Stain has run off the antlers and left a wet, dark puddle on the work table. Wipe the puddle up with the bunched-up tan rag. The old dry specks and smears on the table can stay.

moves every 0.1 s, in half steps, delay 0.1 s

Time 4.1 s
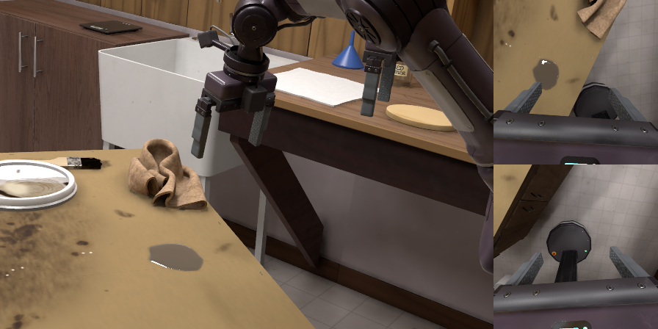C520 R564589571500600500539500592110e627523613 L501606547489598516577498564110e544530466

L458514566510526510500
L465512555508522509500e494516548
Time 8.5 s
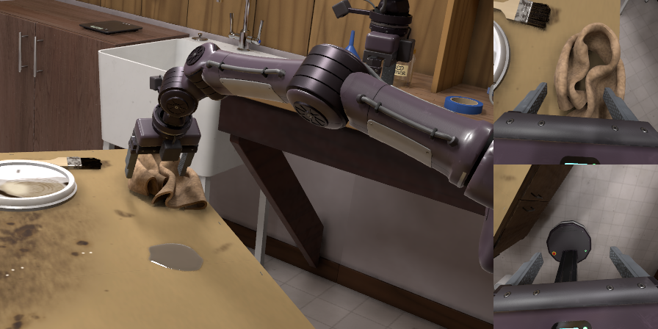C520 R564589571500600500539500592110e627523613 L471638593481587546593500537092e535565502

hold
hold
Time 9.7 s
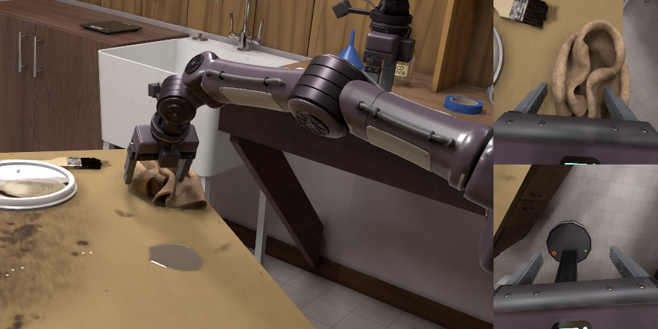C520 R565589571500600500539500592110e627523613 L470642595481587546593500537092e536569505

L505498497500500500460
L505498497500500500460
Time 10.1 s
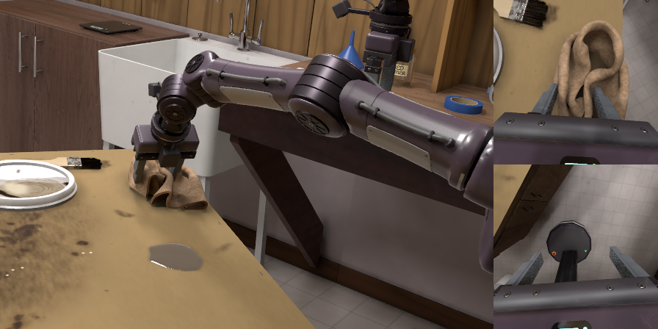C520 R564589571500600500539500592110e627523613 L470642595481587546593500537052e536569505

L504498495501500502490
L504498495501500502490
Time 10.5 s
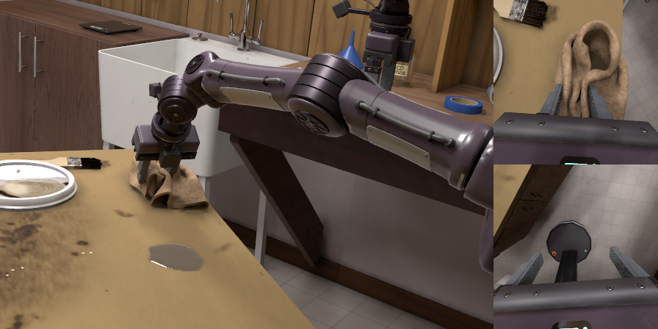C520 R564589571500600500539500592110e627523613 L470642595481587546593500537038e536569505

L502498496500500500490
L502498496500500500490
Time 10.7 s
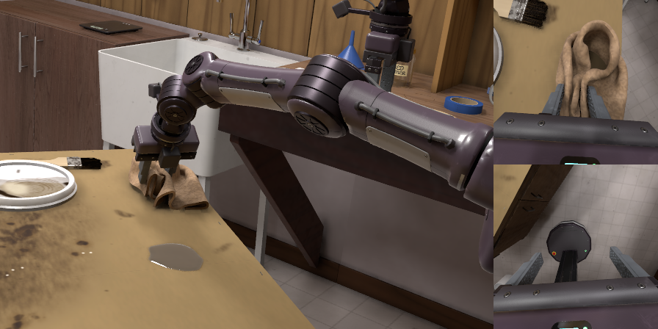C520 R564589571500600500539500592110e627523613 L470642595482586547593500537038e536569505

L502498496500500500490
L502498496500500500490
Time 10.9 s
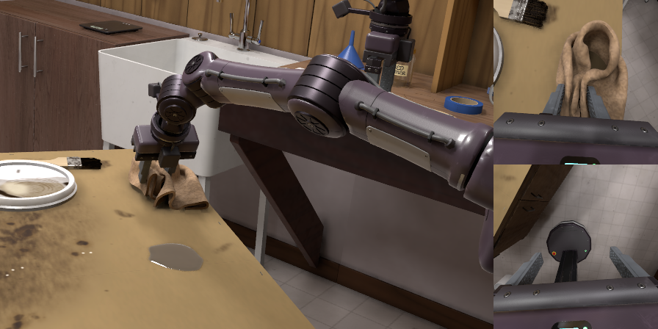C520 R564589571500600500539500592110e627523613 L470642595482587547593500537029e536569505

L502498496500500500490
L504500495500500500490
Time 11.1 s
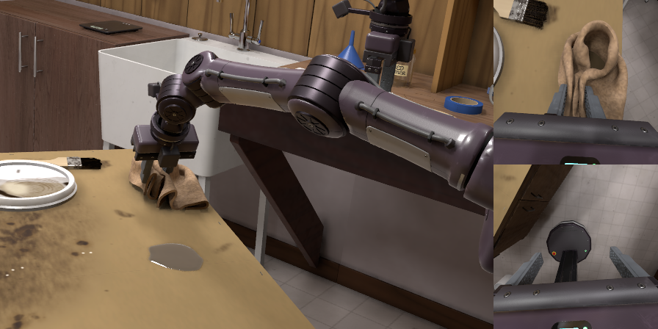C520 R564589571500600500539500592110e627523613 L470642595482587547593500537028e536569505

L504498495500500500490
L502498496500500500490
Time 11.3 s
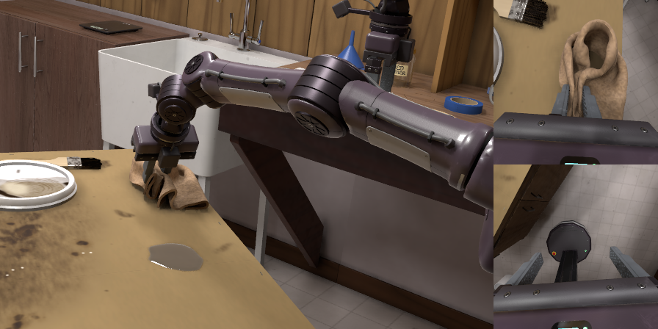C520 R564589571500600500539500592110e627523613 L470642595482587546593500537019e536569505

L502498496500500500490
L505498497500500500493
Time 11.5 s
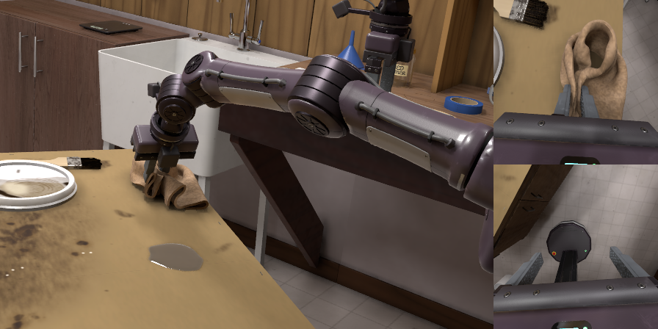C520 R564589571500600500539500592110e627523613 L470642595482587546593500537014e536569505

L505498497501500502493
L502498496501500502493
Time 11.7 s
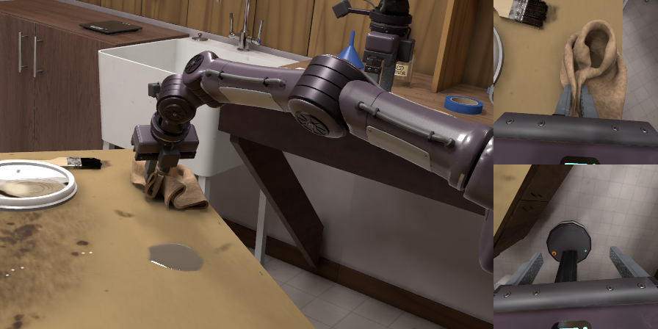C520 R564589571500600500539500592110e627523613 L470642595482587546593500537013e536569505

hold
hold
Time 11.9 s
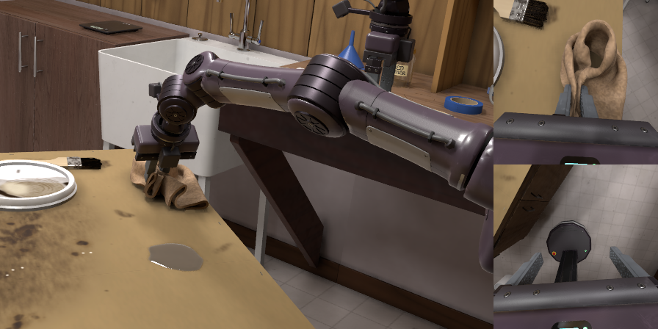C520 R564589571500600500539500592110e627523613 L470642595481586547593500537013e536569505

hold
hold
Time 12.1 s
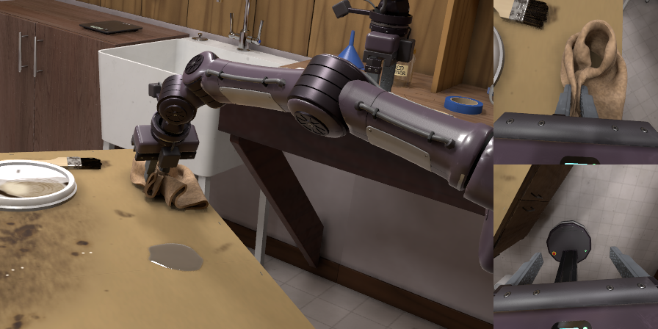C520 R564589571500600500539500592110e627523613 L470642595481586547593500537013e536569505

L503482491
L506464484
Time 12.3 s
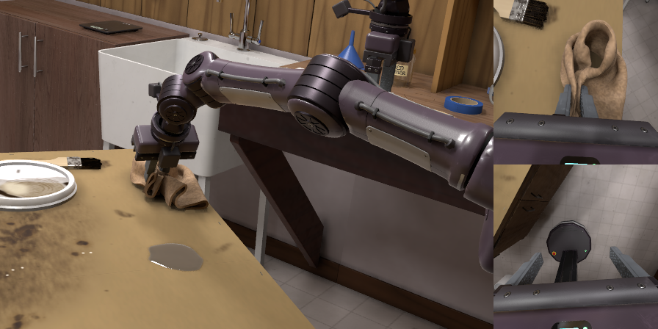C520 R564589571500600500539500592110e627523613 L470641595481587546593500537013e536569505

L506456477
L506460469
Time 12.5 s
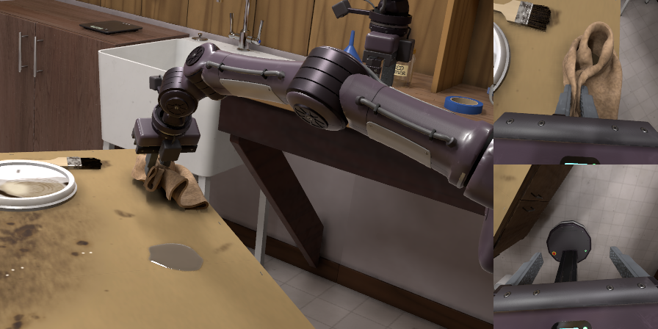C520 R564589571500600500539500592110e627523613 L471637593481586547593500537013e535566503

L508464458499500498500e486480461
L510466447e483476446
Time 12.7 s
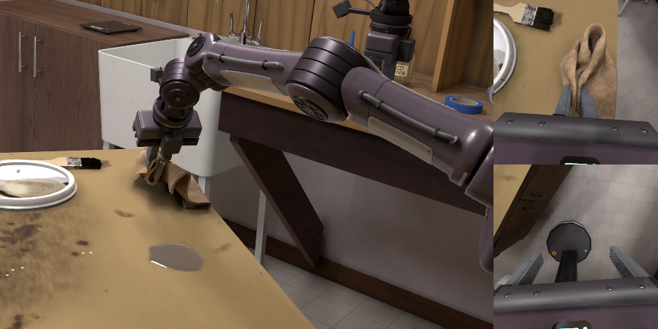C520 R565589571500600500539500592110e627523613 L471632590481586546593501537013e534562499

L512472436
L516478431
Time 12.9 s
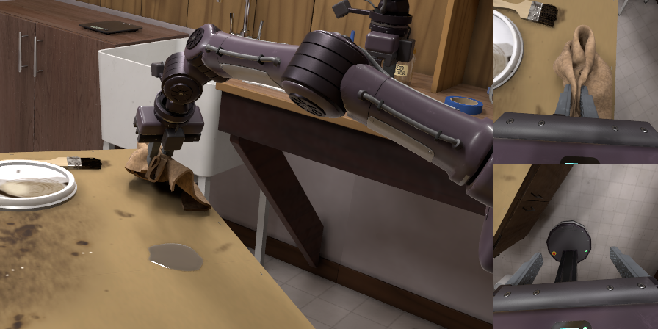C520 R564589571500600500539500592110e627523613 L472629584481587546593500537013e532559492

L515488429
L513496430
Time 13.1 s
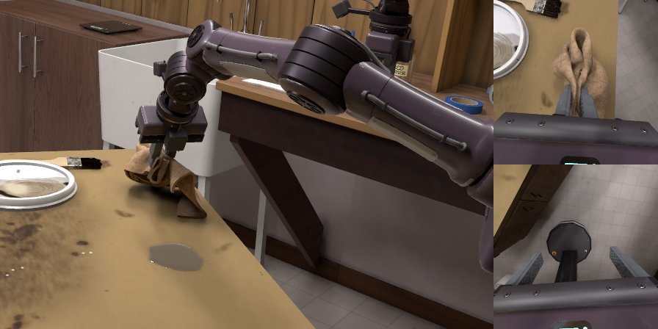C520 R564589571500600500539500592110e627523613 L474627576481587546593500537013e530556483

L515500429
L515500427e498490431
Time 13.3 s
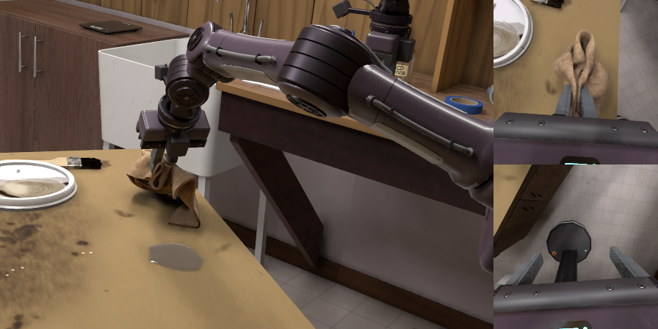C520 R564589570500600500539500592110e627523613 L475627568481587546593500537013e529554474

L518500427e503490430
L519498429e505494433
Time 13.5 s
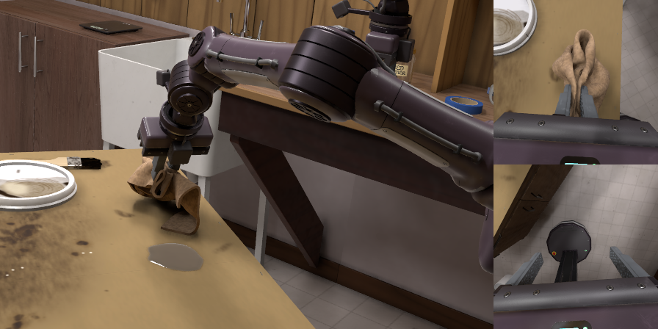C520 R564589571500600500539500592110e627523613 L477627560481587546593500538013e529553466

L517498430e507498437
L514500432e510500440
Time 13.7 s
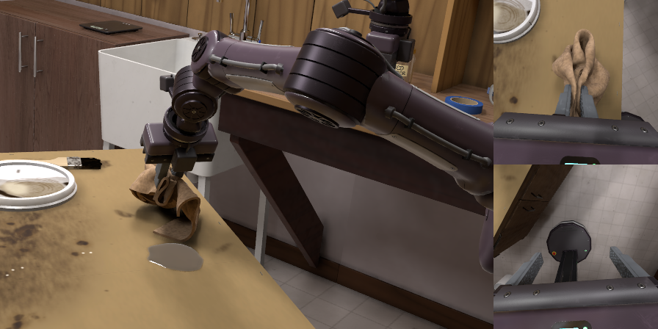C520 R564589570500600500539500592110e627523613 L479627552481587546593500537013e530552457

L513504435
L514506439
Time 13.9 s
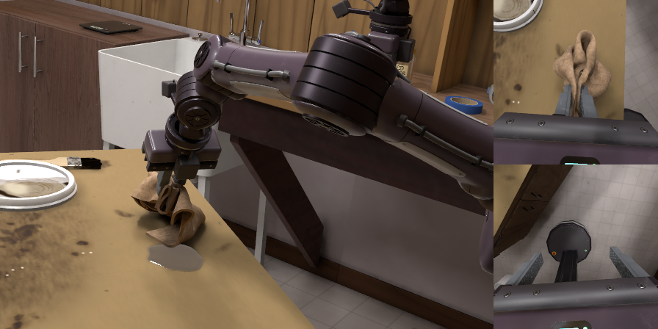C520 R564589570500600500539500592110e627523613 L480627545481587546593500537013e531552450

L513510445
L511512449
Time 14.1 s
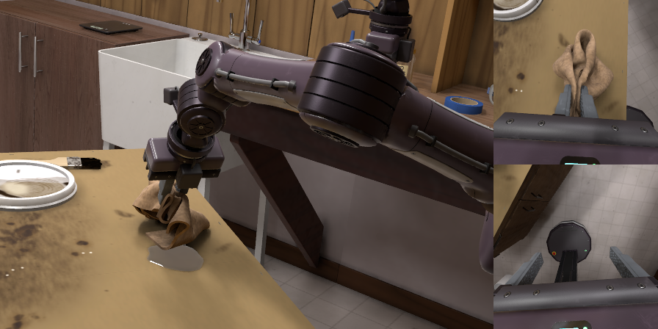C520 R564589570500600500539500592110e627523613 L482629538481587546593500537013e533552443

L511510456
L511508466
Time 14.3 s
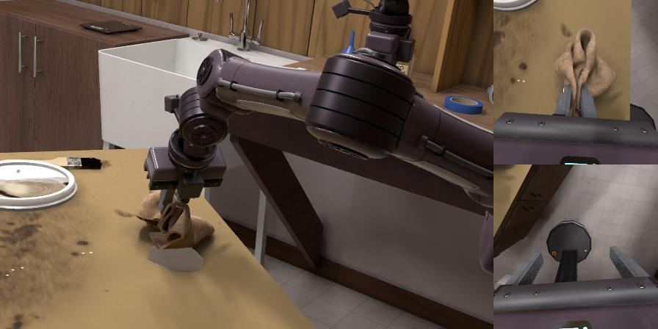C520 R564589570500600500539500592110e627523613 L483630533481587546593500537013e534554438

L508504480
hold
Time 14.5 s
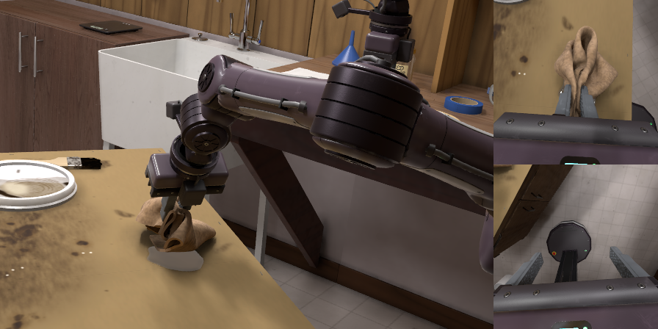C520 R564589570500600500539500592110e627523613 L484631529481587546593500537013e535555434

hold
hold
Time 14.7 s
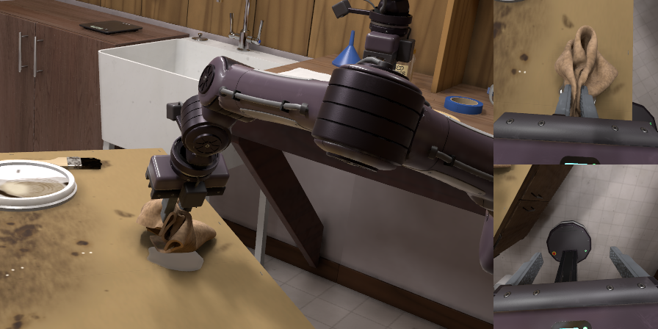C520 R564589570500600500539500592110e627523613 L484631529481587546593500537013e536555434

hold
L503498501
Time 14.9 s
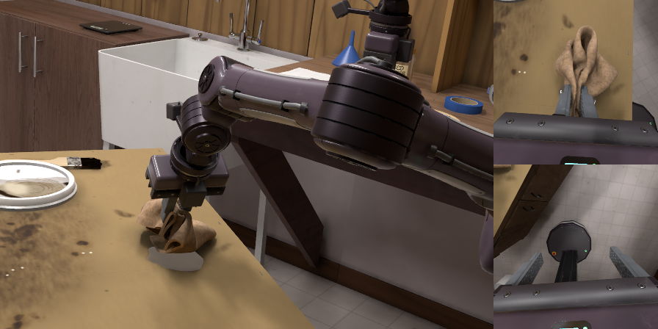C520 R564589570500600500539500592110e627523613 L484631529481587546593500537013e535555434

L502498503
hold
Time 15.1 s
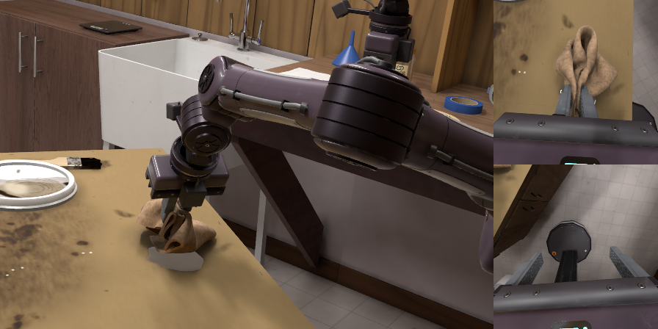C520 R564589570500600500539500592110e627523613 L484631529481587546593500537013e535555434

hold
hold
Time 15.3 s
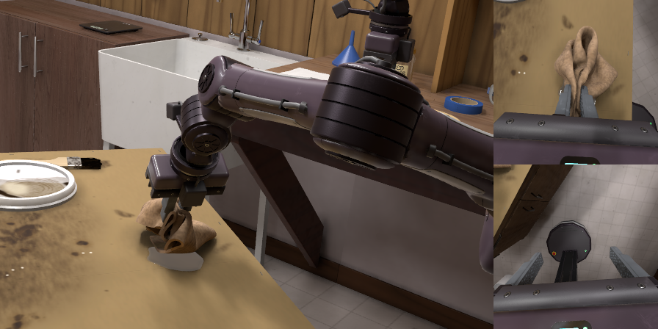C520 R564589570500600500539500592110e627523613 L484631530481587546593500537013e535555434

L503506498
L507514495
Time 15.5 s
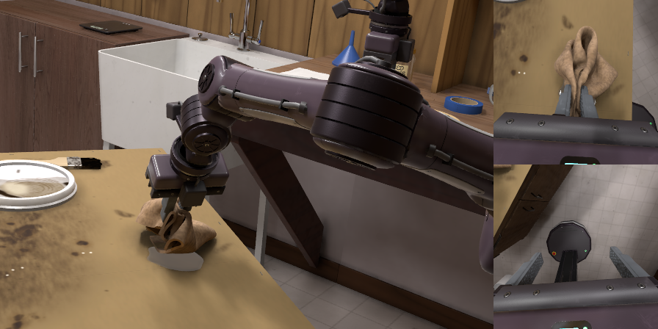C520 R564589570500600500539500592110e627523613 L484631530481587546593500537013e535555434

L508520494e494522495
L509524492e494524492
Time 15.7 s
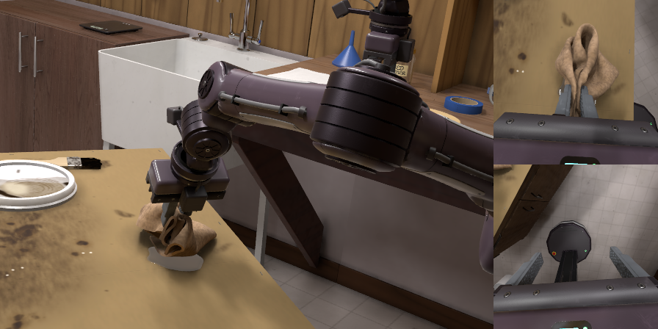C520 R564589570500600500539500592110e627523613 L484633529481587546593500537013e535556434

L510526490e497516492
L510526490e498512494
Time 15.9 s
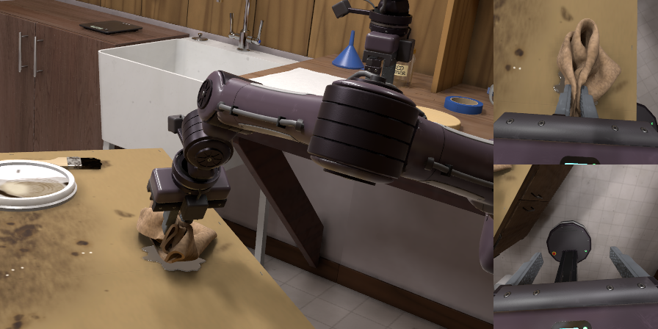C520 R564589570500600500539500592110e627523613 L485636528481587546593500537013e535559432

L509526492e498514494
L509524492e499510496
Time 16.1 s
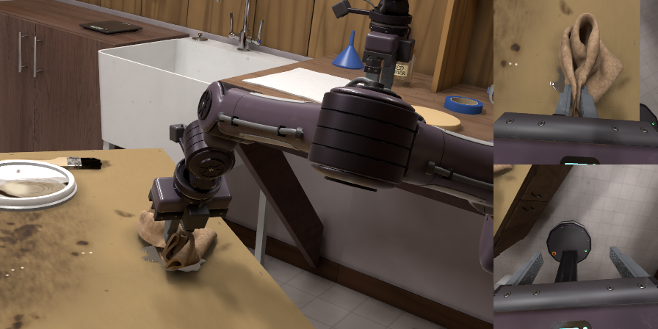C520 R564589570500600500539500592110e627523613 L486640527481587546593500537013e535560431

L509520492
L507516493
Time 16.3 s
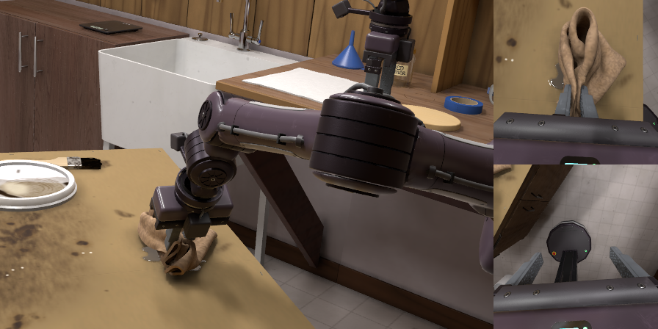C520 R564589570500600500539500592110e627523613 L486642526481587546593500537013e535561430

L505512494500500500500
hold
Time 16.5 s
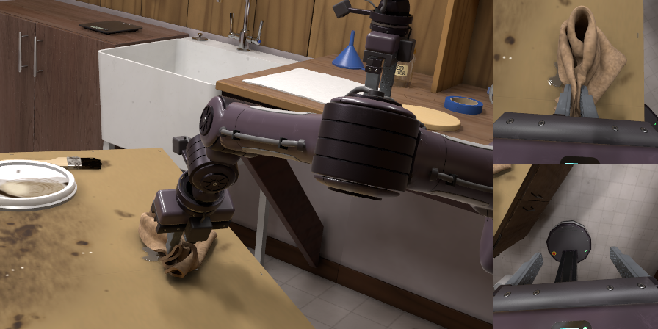C520 R565589570500600500539500592110e627523613 L487643526481586547593500537013e535562430

hold
hold
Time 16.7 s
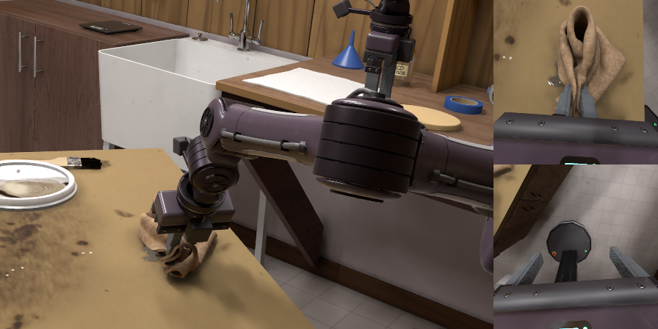C520 R565589570500600500539500592110e627523613 L487643526481586547593500537013e535562429

L496506488
L488506479
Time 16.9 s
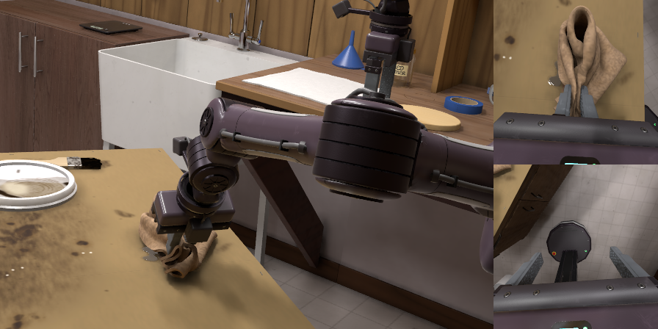C520 R564589570500600500539500592110e627523613 L487643526481586547593500537013e535562429

L478506479
L471506486
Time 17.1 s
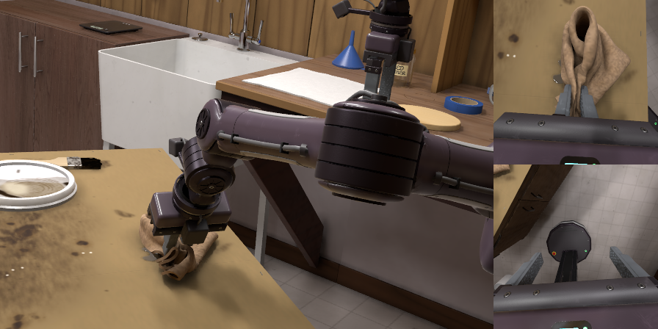C520 R565589570500600500539500592110e627523613 L485643524481586547593500537013e536563428

L469504494
L468504503
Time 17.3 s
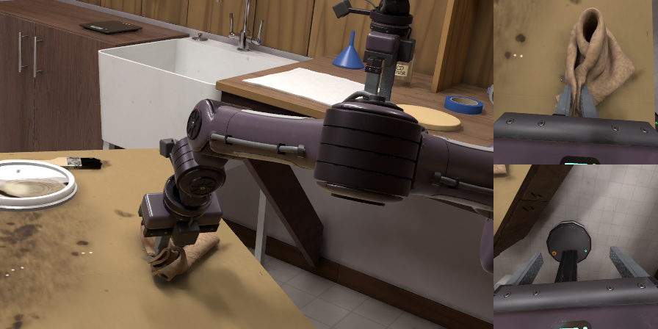C520 R565589570500600500539500592110e627523613 L482643522482586547593499537013e535563429

L471504515
L478502525
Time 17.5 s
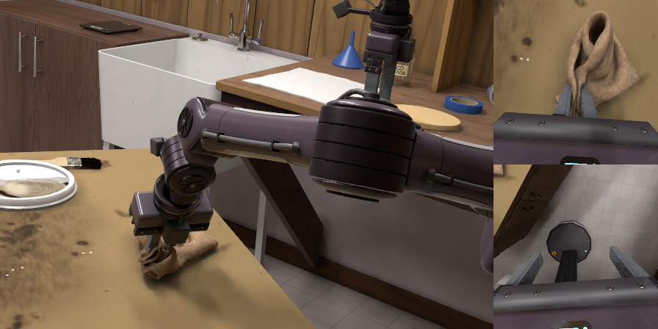C520 R564589570500600500539500592110e627523613 L478643523482586547593500537013e534563431

L487502531
L495502535e486494536
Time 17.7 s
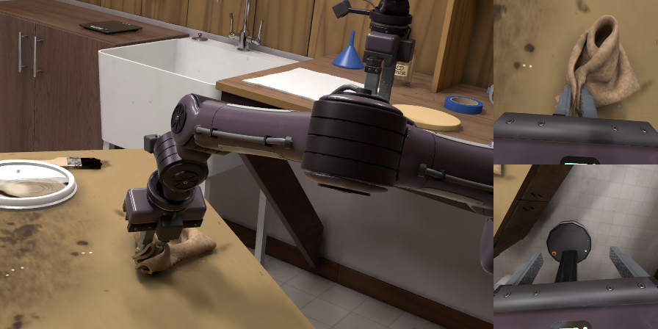C520 R564589570500600500539500592110e627523613 L476643526481586547593500537013e533563434

L502504535e488494535
L509502535
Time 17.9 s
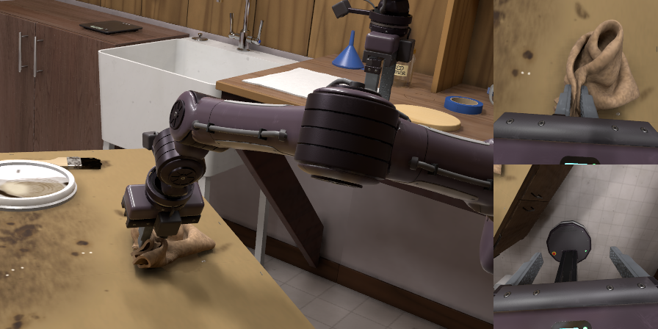C520 R564589570500600500539500592110e627523613 L476643529481587546593500537013e531562437

L517504532
L523504530
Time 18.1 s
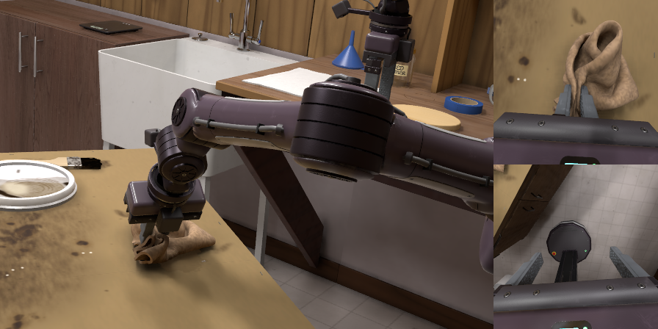C520 R564589570500600500539500592110e627523613 L476643533481586546593500537013e531561440

L528502527
L533502523
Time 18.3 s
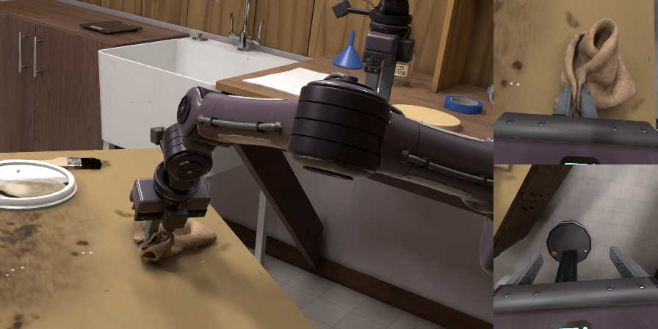C520 R564589570500600500539500592110e627523613 L478643536481586547593501538013e530561441

L536502517
L540504512
